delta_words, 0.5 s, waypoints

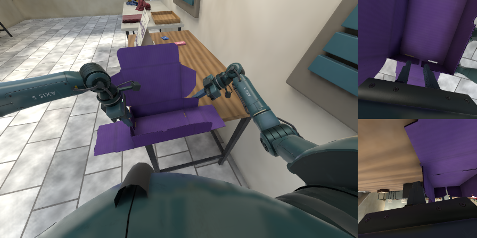R 81 420 511, -74 68 5, 7 15 -99, 0. L -199 395 344, 11 98 15, 28 11 -95, 33. Base. Head -14 49. Camera 1254, 0 75 66, 100 0 0

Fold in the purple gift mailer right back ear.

R right 7 near 31 tipaway 18 ccw 11 tipright 5 L down 6 near 1 tipaway 0 open 1 B500500500
